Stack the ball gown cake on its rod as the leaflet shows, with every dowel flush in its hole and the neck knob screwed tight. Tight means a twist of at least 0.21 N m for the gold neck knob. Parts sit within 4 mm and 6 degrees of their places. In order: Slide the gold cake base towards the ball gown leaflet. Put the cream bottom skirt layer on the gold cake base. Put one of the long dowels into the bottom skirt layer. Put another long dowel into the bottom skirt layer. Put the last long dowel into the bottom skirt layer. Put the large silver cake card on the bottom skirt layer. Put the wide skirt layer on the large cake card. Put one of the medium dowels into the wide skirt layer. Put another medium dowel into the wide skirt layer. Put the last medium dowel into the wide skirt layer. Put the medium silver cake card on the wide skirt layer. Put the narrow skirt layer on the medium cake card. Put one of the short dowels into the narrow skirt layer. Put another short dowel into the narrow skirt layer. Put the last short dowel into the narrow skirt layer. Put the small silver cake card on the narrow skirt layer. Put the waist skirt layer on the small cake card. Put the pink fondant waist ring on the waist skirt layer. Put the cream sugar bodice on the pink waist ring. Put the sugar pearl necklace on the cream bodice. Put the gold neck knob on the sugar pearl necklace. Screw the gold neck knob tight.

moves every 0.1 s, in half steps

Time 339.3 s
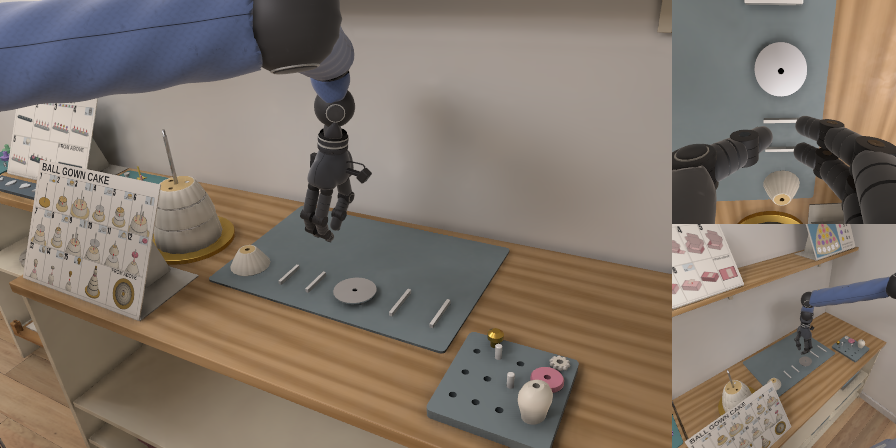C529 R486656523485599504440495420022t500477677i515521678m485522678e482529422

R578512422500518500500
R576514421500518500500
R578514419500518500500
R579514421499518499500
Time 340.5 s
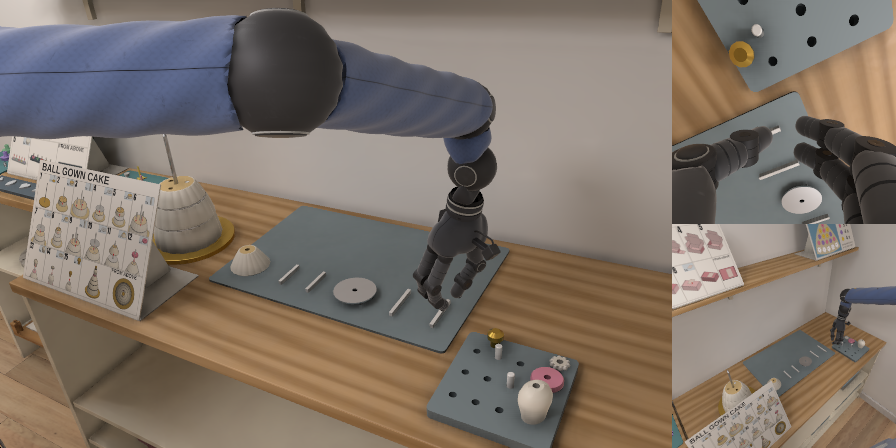C529 R538668473486598510412492452022t500477677i515521678m485522678e480537392

R576524423501522499500e499516504
R575528425499518499500
R566534430499514499500
R547538451
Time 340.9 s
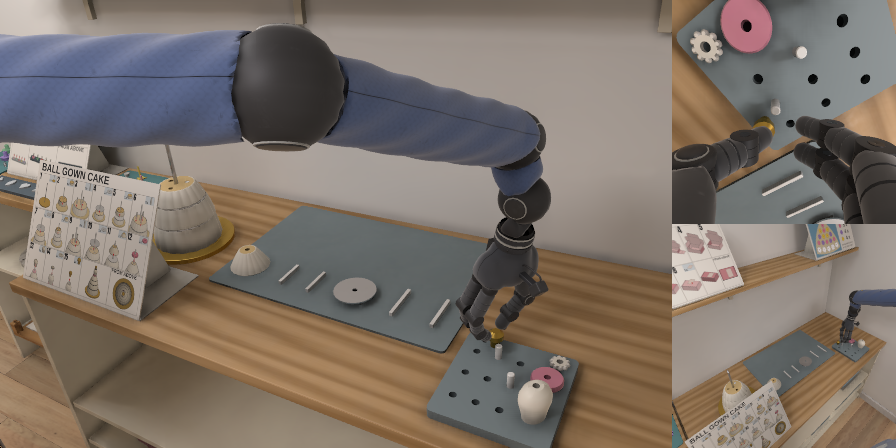C529 R553675460486598512407492463022t500477677i515521678m485522678e480540394

R527534468
R510518487500500497500
R499504496
R494496500
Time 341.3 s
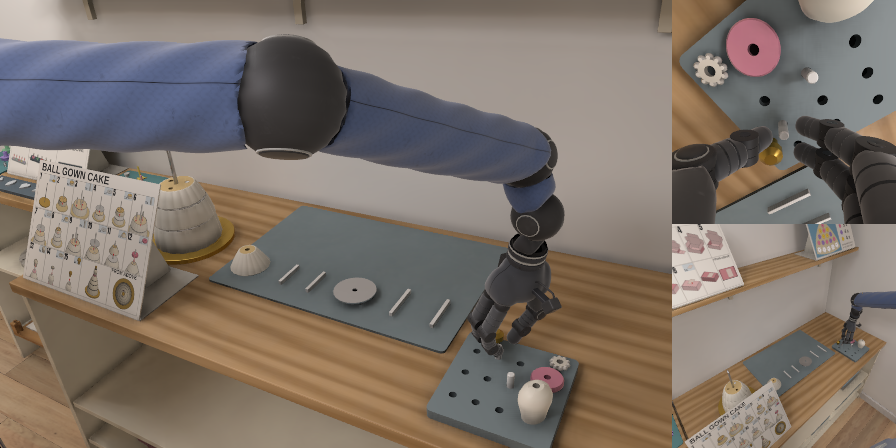C529 R557680455487598512407492464022t500477677i515521678m485522678e481543396

hold
hold
hold
hold
R497496500
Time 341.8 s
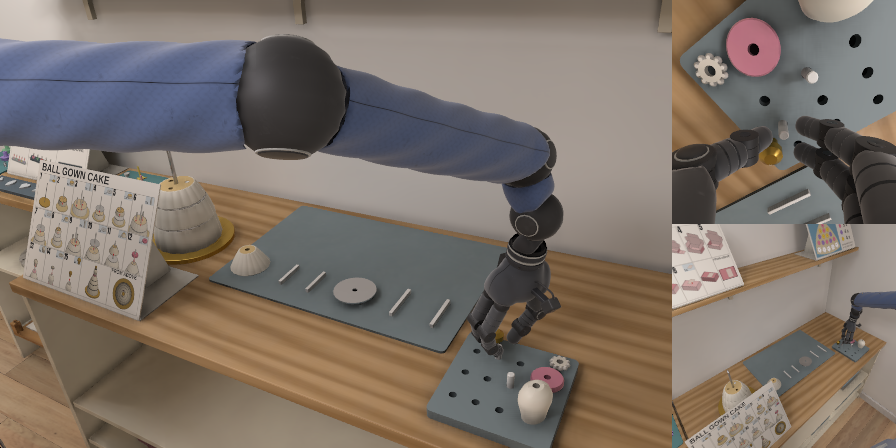C529 R557680456488598512407493464022t500477677i515521678m485522678e480543395

hold
hold
hold
R494508500
R493522501
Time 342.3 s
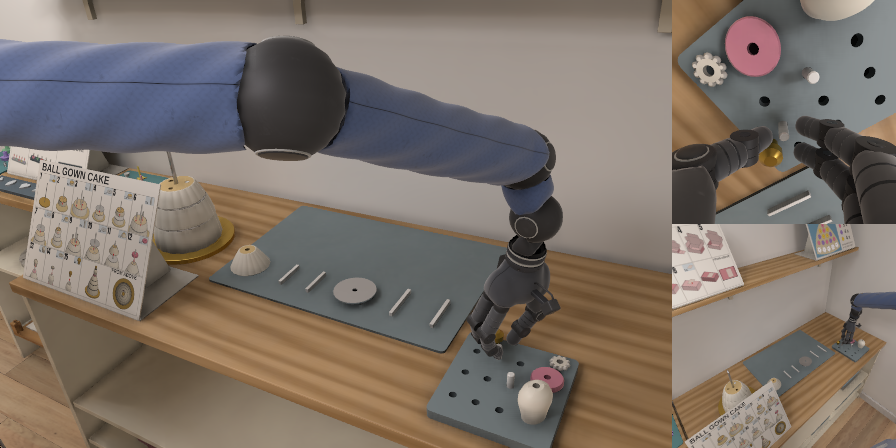C529 R557681456488598512407493464022t500477677i515521678m485522678e481544396

R494526500
R496520499
R494508497
R496498499
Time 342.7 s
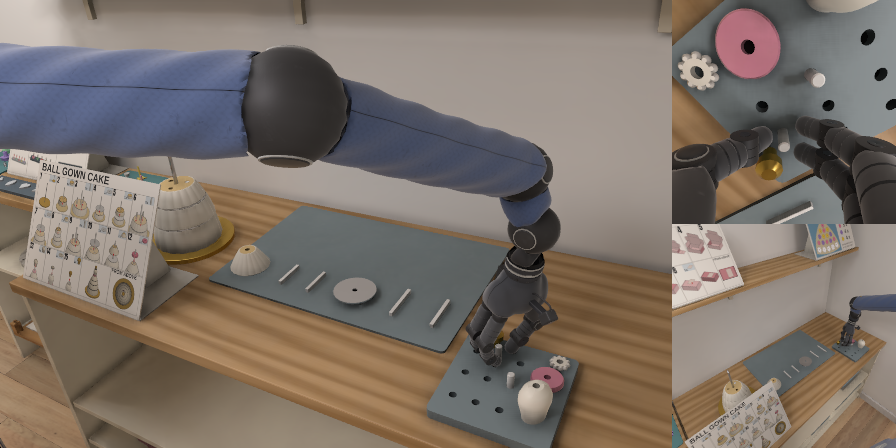C529 R557686456487598512407493464022t500477677i515521678m485522678e481546398

hold
hold
hold
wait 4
Rt500506499i500495500m500494499
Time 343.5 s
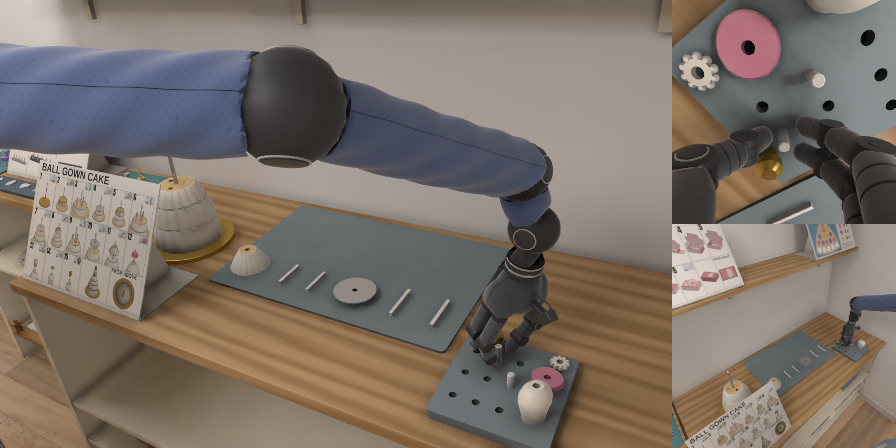C529 R557686456488598512407493464022t500477677i515521678m485522678e481546397

hold
Rt500506500i500495500m500494500
Rt500505500i500495500m500495500
Rt500503499i500498499m500498499
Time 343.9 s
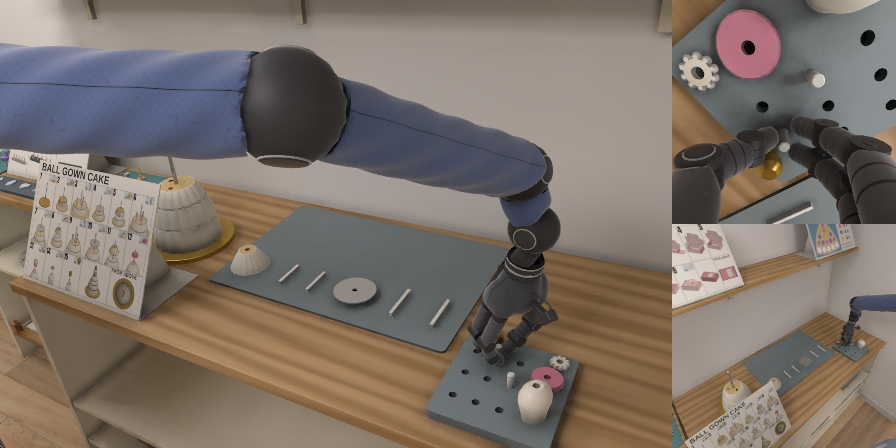C529 R557686456488598512407493464010t500483677i515516678m485516678e481546397

Rt500512495i500490496m500491496
Rt500503499i500498499m500498499
Rt500507498i500495499m500493499
Rt500513494i500492497m500487495
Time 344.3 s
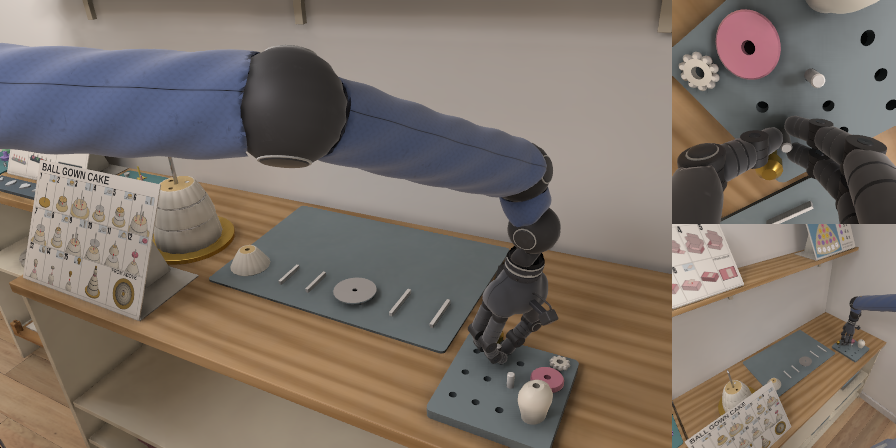C529 R557686456488598512407493464002t500487675i515510676m485514677e481546397

Rt500515493i500490496m500485494
Rt500512495i500494498m500487495
Rt500508497i500500501m500489496
Rt500505498i500502501m500491497
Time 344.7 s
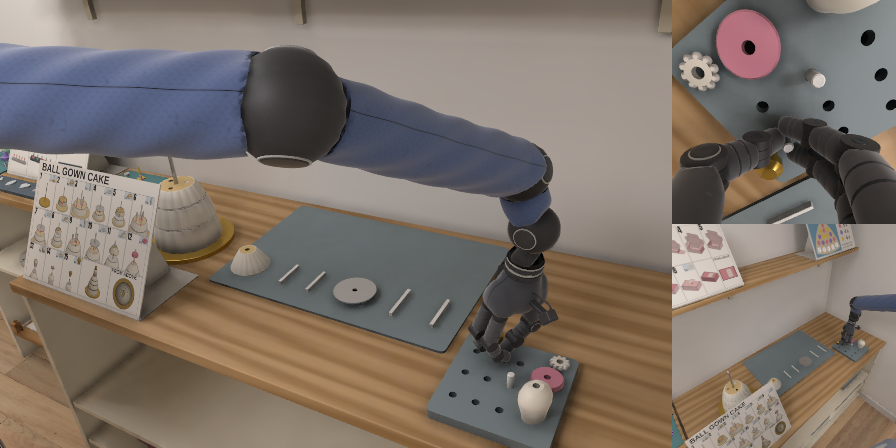C529 R557686456488598512407493464000t500489675i515504674m485514678e481546397

Rt500503499i500504502m500493498
Rt500501500i500505502m500494498
Rt500500501i500505502m500495498
R496490499t500499500i500504501m500496498
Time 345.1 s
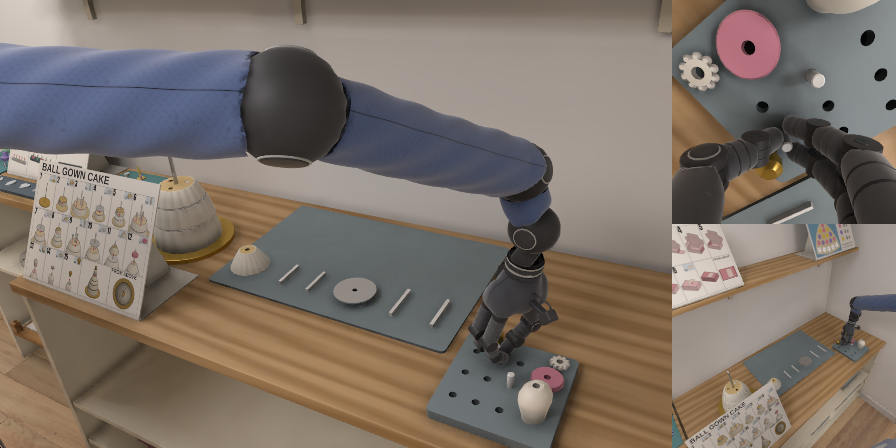C529 R557686456488598512407493464001t500487676i515508676m485514678e481546397

R496482499i500503501m500497499
R496472499
R496468499
R496468499t500504499i500499500m500496499
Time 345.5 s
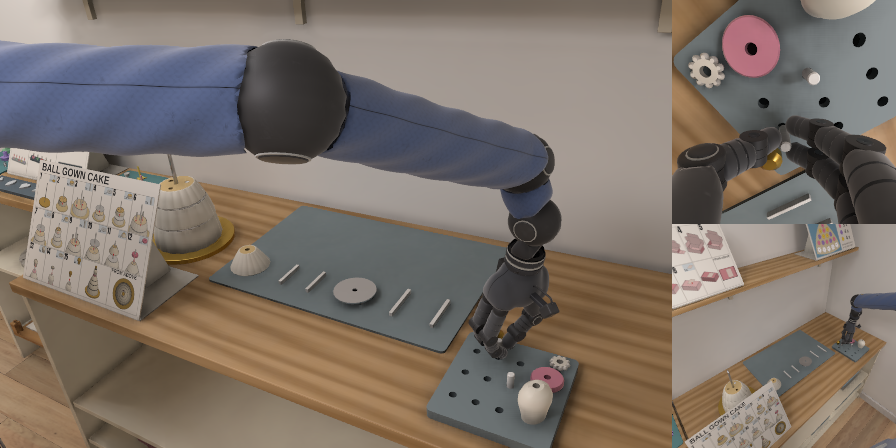C529 R557681455488598512407493464004t500486676i515511677m485513678e480544395

R497468500m500495498
R497474500i500498499
R496486499i500499500
Rt500502499i500501500m500497499
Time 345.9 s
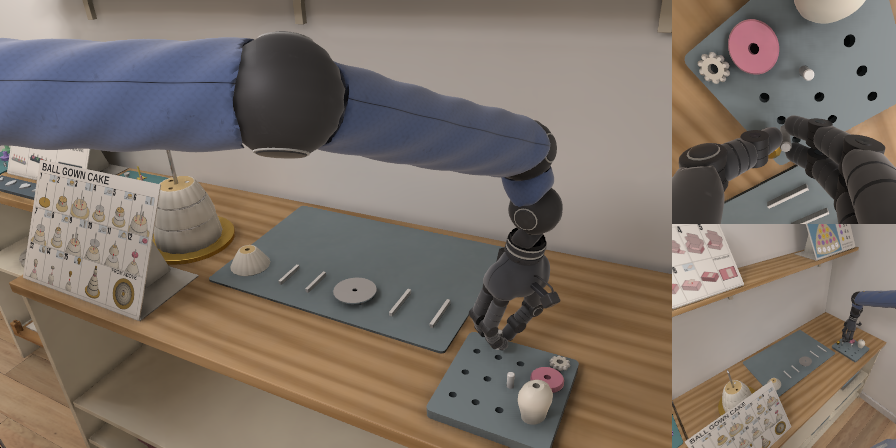C529 R557677455488598512407493464002t500487676i515510677m485513678e480542394

Rt500501499
Rt500501500
R494486500t500501500i500501501m500498500
R490468504t500503499i500499500m500496499
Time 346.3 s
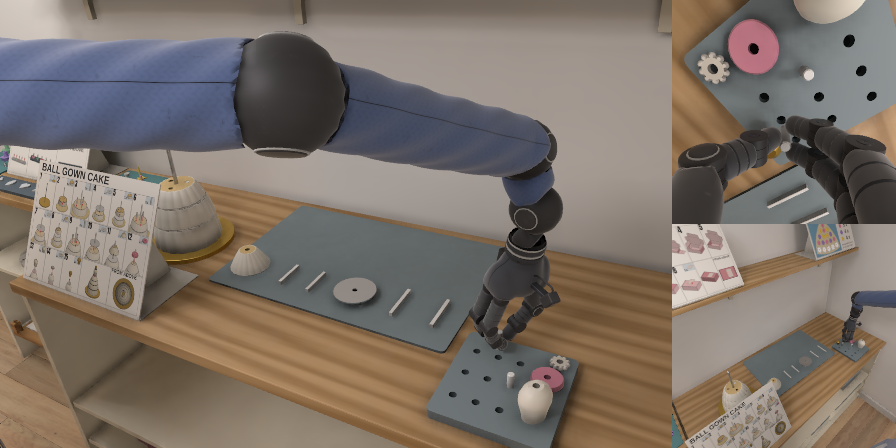C529 R557677456488598512407493464003t500486677i515511677m485513678e480542393

R476458515500502500500i500499500m500497499e499484499
R450464532500504500500t500502499i500499500e497482489
R427470548500506500500t500501500i500501500
R416474557500508500500m500498499
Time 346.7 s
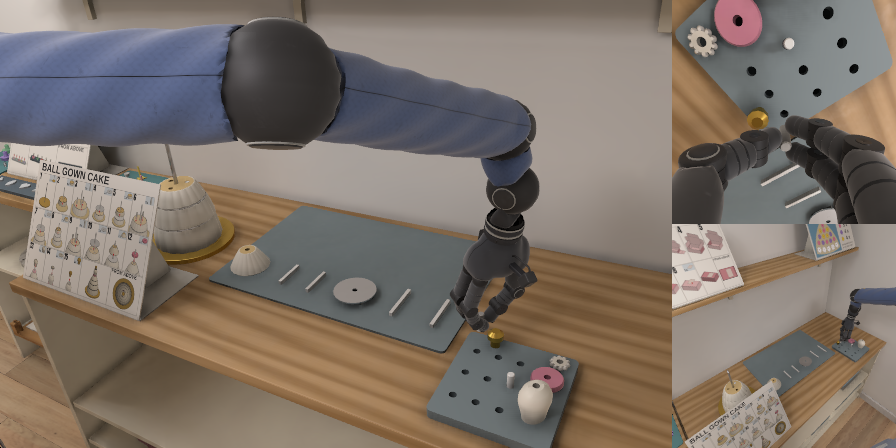C529 R550670461488599513406493466003t500486676i515510677m485513678e479538387

R408474564501508501500
R407476565500508503500
R408476566500506503500
R408476566501506501500e501494507
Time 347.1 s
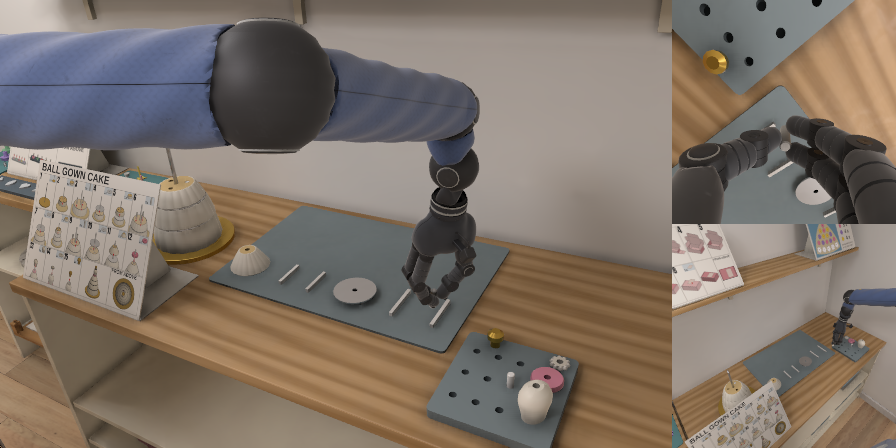C529 R529665476489599513404493472004t500486677i515511677m485513678e478537383

R407476565501506501500e503492511
R404476565501506501500t500501500
R407478565501506501500
R407480565500506503500m500499500
